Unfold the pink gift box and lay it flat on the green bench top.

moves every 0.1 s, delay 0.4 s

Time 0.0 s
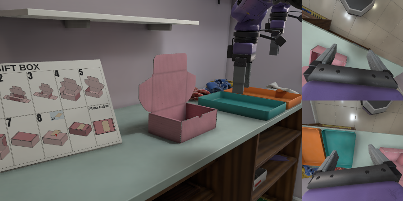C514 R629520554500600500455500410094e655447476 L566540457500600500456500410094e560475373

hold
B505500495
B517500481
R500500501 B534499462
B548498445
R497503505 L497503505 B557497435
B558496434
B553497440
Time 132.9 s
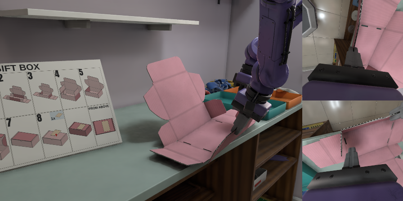C514 R580569503476597504435486425000e652456489 L569576467475590535427459555002e567459399

R528506505
R527507505
R528507504
R526507503
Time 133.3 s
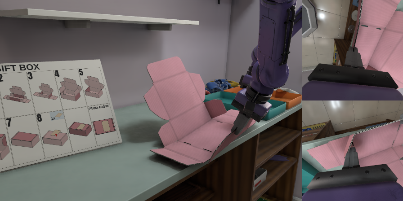C514 R588570506475597503435486425000e657455492 L569576467475590535427459555002e567459399

R524506500
R518506496
R512505493
hold
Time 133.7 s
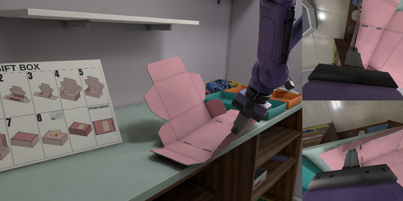C514 R597572507475597504435486425000e662454493 L569576467475590535428459555002e567459399

hold
hold
L500500501500500500500
R500500499
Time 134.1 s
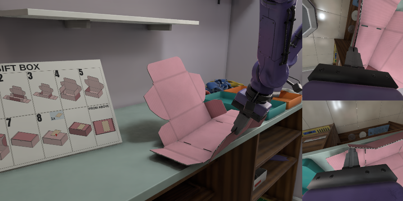C514 R602574506475597504435486425000e664453492 L569576467475590535428459555002e567459399

hold
hold
hold
R496499502
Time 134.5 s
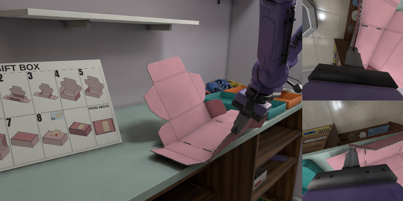C514 R602574506475597504435486425000e664453492 L569576467475590535428459555002e567459399

R492498504
R486496507501500501500
R481495508
R476495508502500502500
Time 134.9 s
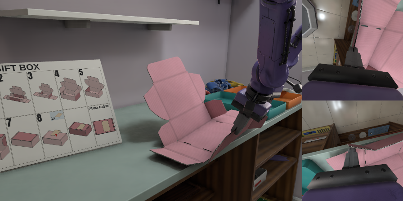C514 R602574506475597504435486425000e664453492 L569576467475590535428459555002e567459399

R473495507502500502500
R472496505502500502500
R472496504502500503500
R471497500502500503500
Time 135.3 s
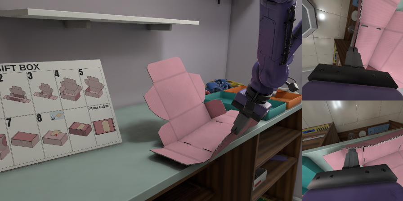C514 R595572508474596505435486425000e661454493 L569576467475590535428459555002e567459399

R470497498502500503500
R469498497502500503500
R470498497502500502500
R472499501503500502500
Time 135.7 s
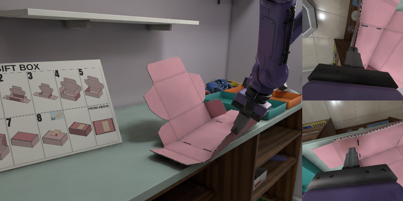C514 R586571509471596507436486425000e656456492 L569576467475590535428459555002e567459399

R473499505503500502500
R473500511502500503500
R471500516
R472500520501500502500
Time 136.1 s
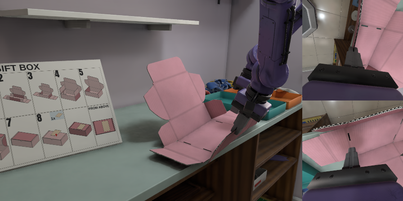C514 R577571509470595509436487424000e650458489 L569576467475590535428459555002e567459399

R473500520
R480500518502500502500
R488500516
R501499517
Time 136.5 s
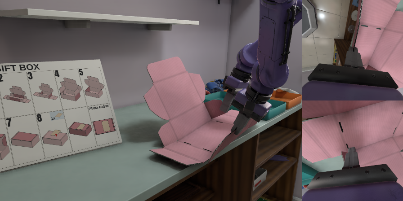C514 R566571514467594511436487424000e644462491 L569576467475590535428459555002e567459399

R512498519
R518496520
R518495519
R510499521
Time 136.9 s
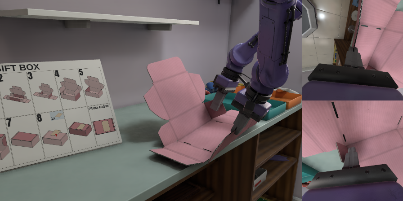C514 R562571519466593512437487424000e642465494 L569576467475590535428459555002e567459399

R501505524
R493511525
R490514525
R491514523
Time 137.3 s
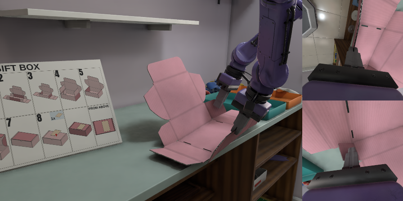C514 R568570526466593512437487424000e647464498 L569576467475590535428459555002e567459399

R494512521
R496510517
R498508513
R498505508
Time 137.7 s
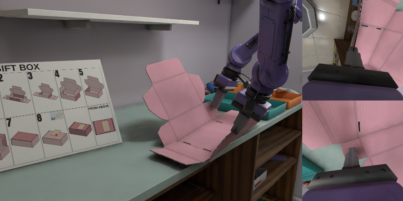C514 R565574534466593512437487424000e644470504 L569576467475590535428458555002e567459399

hold
hold
hold
R504497497
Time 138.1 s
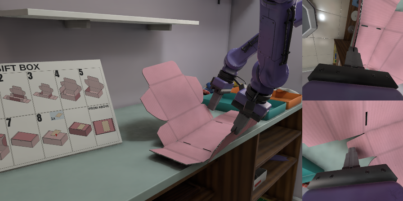C514 R564577539466593512437487424000e643474507 L569576467474590535428458555002e567459399

R507494494
R511490489501500500500
R512488485501500499500
R512487482 L501499500
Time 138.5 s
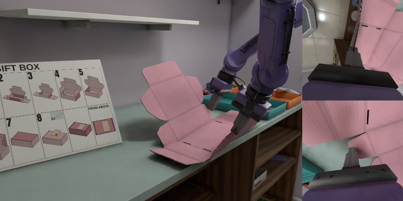C514 R564577539466593512437487424000e643474507 L569576467475590535428458555002e567459399

R511489480501500499500e507483486
R509492479501501499500 L502500500
R508496479 L503500500
R506498479502501498500 L504501500500501501500
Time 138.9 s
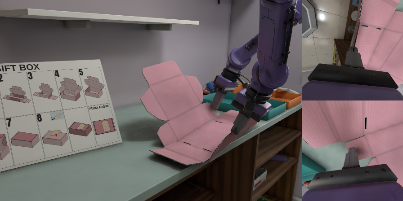C514 R568573535466593513436488424000e646468504 L569576467475590535428459555002e567459399

R505500479502501498500 L507501501499501501500
R502504477503501497500 L513502504498502502500
R500507476503502497500 L519502506497502502500
R496510477503501496500 L522502508497503503500
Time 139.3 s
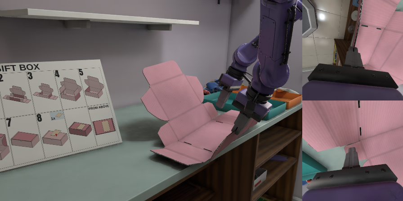C514 R570571528467593515436489424000e647464498 L570576467475590535428458555002e568459400

R493511481503502497500 L521502507497503503500
R489512486503501497500 L517502505497502503500
R487512492502501498500 L514502503497501503500e509502511
R486510497502501498500 L510502501
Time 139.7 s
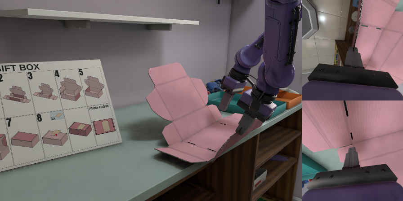C514 R570573519471594519434495425000e642462489 L576577469472591532431458559002e572459404

R488508499 L507502501498500501500
R492504500
R496502500
L500500500500501500500
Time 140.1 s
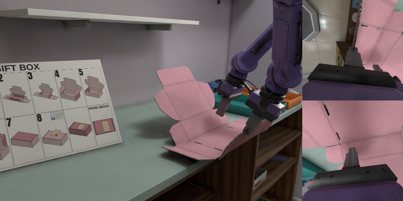C514 R566577517474594522433499426000e636466483 L580577470469591529433458561002e576459409

hold
hold
hold
hold
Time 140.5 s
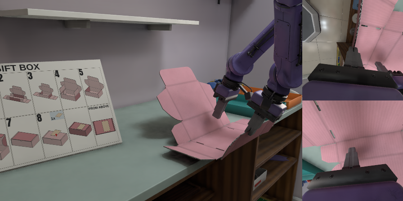C514 R565578516475594523433500426000e634467483 L581578470469591528433458561002e576460410

hold
hold
R501500501
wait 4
R499500501 L501500499500500501500
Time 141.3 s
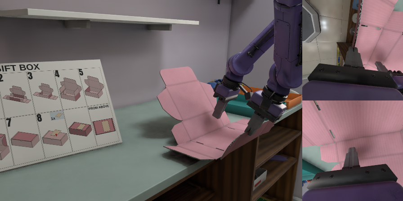C514 R565578517474594523433500426000e634467483 L581578470469591528433458562002e576460409

R497500502
R496501504 L501501499501500502500
R495501505 L501502499501500502500
R495501505 L501503499502500503500
R494501505 L502502499502500503500
R494501505 L502503499502500503500
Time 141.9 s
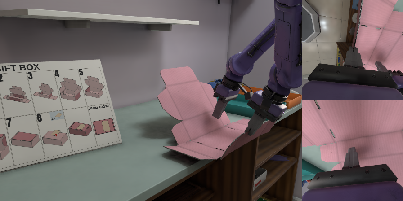C514 R564578517475594523433500426000e634468483 L581578470469591529433458561002e577459410

R494500505 L502503499502500503500
R495500505 L502504498503500504500e509501506
R495500505 L502505498503500505500
R495500505 L502505497503500505500e502504507
